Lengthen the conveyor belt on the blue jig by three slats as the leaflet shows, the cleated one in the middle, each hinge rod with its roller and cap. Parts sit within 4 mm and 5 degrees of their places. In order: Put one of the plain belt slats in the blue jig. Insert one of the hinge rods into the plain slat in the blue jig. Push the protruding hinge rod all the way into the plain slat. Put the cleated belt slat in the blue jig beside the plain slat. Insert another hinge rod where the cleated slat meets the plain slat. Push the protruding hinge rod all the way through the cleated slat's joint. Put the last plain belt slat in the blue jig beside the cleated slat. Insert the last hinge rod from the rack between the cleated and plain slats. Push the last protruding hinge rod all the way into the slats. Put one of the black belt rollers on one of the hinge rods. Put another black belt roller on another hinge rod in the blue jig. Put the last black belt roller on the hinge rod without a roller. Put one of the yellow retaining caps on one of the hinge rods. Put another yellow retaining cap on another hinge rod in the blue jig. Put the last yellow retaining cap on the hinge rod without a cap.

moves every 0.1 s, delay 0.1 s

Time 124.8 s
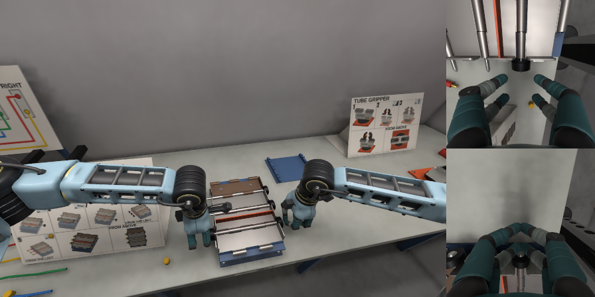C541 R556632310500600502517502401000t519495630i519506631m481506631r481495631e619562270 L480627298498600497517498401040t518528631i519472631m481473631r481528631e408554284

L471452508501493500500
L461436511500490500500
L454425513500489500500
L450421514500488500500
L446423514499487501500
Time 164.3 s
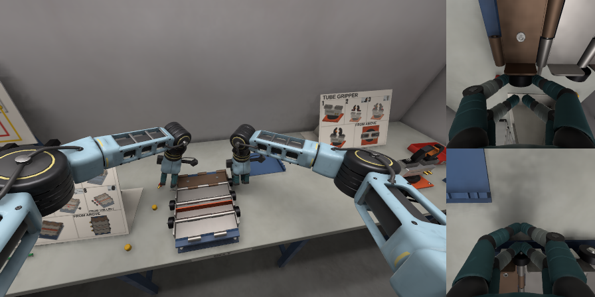C541 R515633350500600502517502401000t519495630i519506631m481506631r481495631e576570305 L441630345472596493518498402030t518523631i519477631m481491627r481510628e416554287

R498499498 L475513473505500470500i499515496
L486512475504500479500i499515496
L496509482i499515495
L501506488i499515495
Li499515495
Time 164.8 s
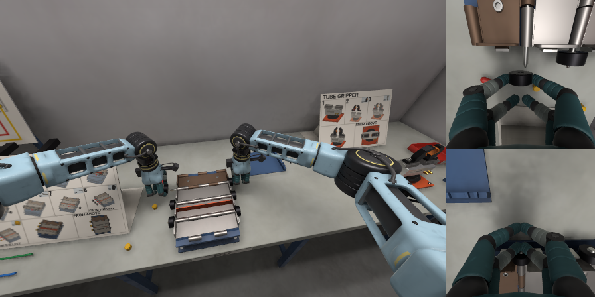C541 R515632350501600503516502401000t519495630i519506631m481506630r481495631e577569306 L437635338498600498517499401030t518523631i519477632m481491627r481510628e398554277

Li499514496
L500500497i499514496
Li499514496
Li499514496
Li499514496
Li499515495
Lt500487495i499521492m500506497r500494497
L501498499499500500500t500485495i499524491m500508496r500491496
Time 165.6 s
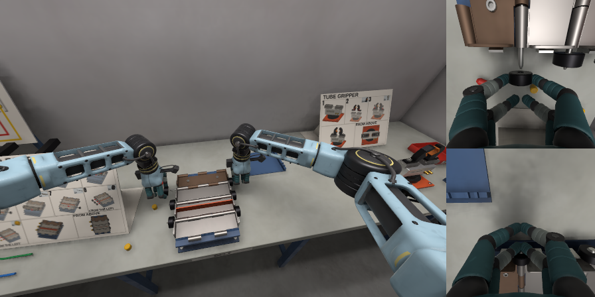C541 R515632350501600503516502401000t519495630i519506631m481506630r481495631e577569306 L437635337498600498517498401030t518523631i519477632m481491627r481510627e398555276

L503497499i499524490m500508496
L505497500i499524490
L506498500i499524490
L507498500i499524491m500505498
L507499500i499524491
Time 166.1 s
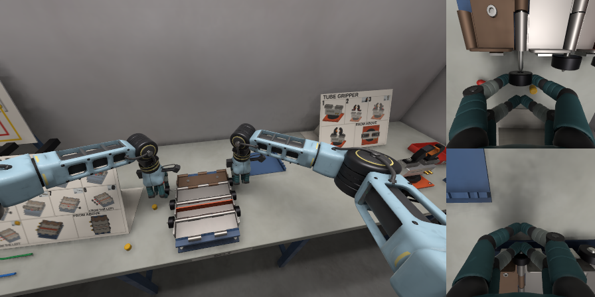C541 R515632350501600503516502401000t519495630i519506631m481506630r481495631e577569306 L439635337498600497517497402029t518522630i519477631m481494626r481506626e399554277

L507499500i499524491
L508500500i499524490
L508500500i499524490
L508500500i499524490
L508499500i499524490
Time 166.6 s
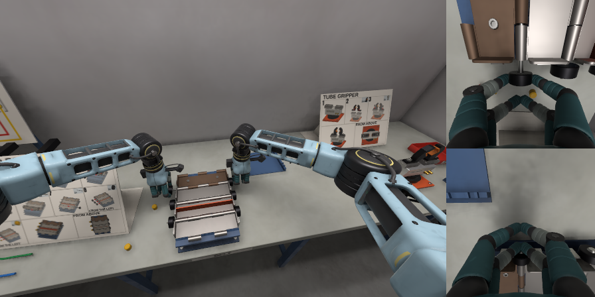C541 R515632350501600503516502401000t519495630i519506631m481506630r481495631e577569306 L442635338498600497517497402029t518522630i519477631m481494626r481506626e401555279

L507499500i499524490
L506499500i499524490
Li499524490
Li499524490
Li498524490
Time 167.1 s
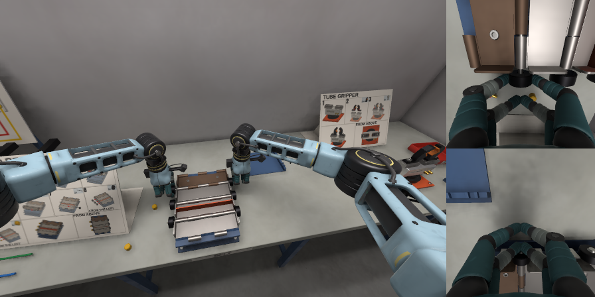C541 R515632350501600503516502401000t519495630i519506631m481506630r481495631e577569306 L444635338498600497517497402029t518522630i519477631m481494626r481506626e402555280

Li498524490
L500499499i498524490
Li498524490
Li498524490
Lt500493498i499513496m500503499r500497499
L499499498t500499500i500499500m500499500r500499500
L498499498t500502500i500498500m500498500r500502500
L498498498t500504500i500496500m500496500r500504500
R500499499 L496494498t500506500i500495500m500488502r500513502
R501499499 L495489498501501500500t500506500m500485503r500515503
R504499499 L493484498t500501501i500499500m500486504r500514504
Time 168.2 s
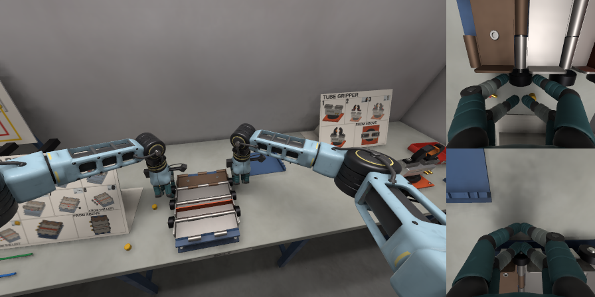C541 R515632350501600503516502401000t519495630i519506631m481506630r481495631e577569306 L444634338498600497517497402040t518528631i519472632m481486627r481514627e401554279

R505499499 L493481498m500490503r500510503
R506499500 L493482498t500498500m500494502
R506499500 L495485498m500496501
L497490498r500502500
hold
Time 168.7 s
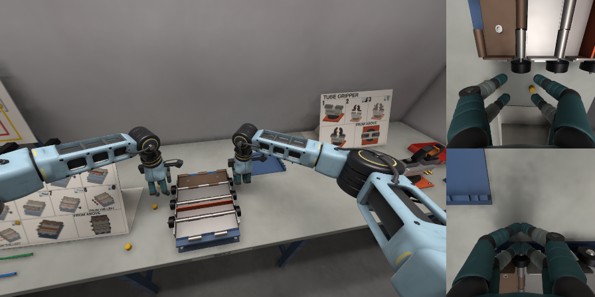C541 R517632351500600503517503401000t519495630i519506631m481506630r481495631e579569305 L441628338499600498516498401040t518527631i519471632m481474631r481526631e399552277

Lr500501500
hold
hold
L494499488499500503500t500495500i500506499m500505500r500495500
L487500475499500506500
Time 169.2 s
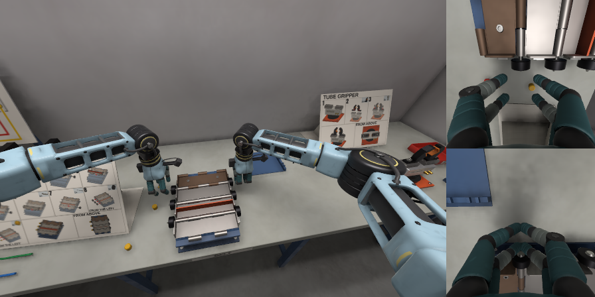C541 R517632351500600503517502401000t519495630i519506631m481506630r481495631e579569305 L441627338498600498516498401040t518527631i519472632m481473631r481527631e399551277

L476500456498500510500t500495500i500506500m500505500
L468500440498499514500t500496500i500505500m500504500r500495500
L463500428497499517500i500503499m500504499r500497499
L461501423496499518500t500493498i500510497m500511497r500489497e471489466
L461503421496500519500t500498499i500504499m500503499r500497499
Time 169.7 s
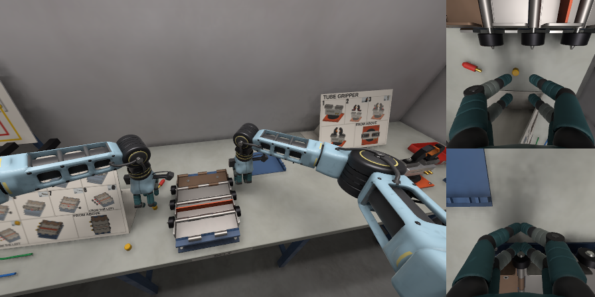C541 R517632351500600503517502401000t519495630i519506631m481506630r481495631e579569305 L430627319483599496517499401024t518520631i519480630m481480631r481520630e388548267

L462508424495500518500t500495499i500509498m500508498r500492498
L469518436496500515500t500503502i500496502m500496502r500504502
L477528451497499512500t500503501
L486529470
L494525484
